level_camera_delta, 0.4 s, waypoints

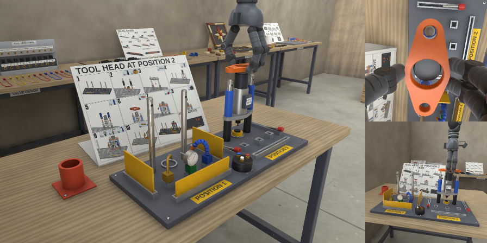R 186 153 889, 0 100 0, 66 0 -75, 53, tips 0 -39 176, 15 37 178, -15 37 178. Base. Camera 1213, 0 36 93, 100 0 0

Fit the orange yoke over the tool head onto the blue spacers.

R500506499500500500485t500520495i500484497m500484497 B500500500
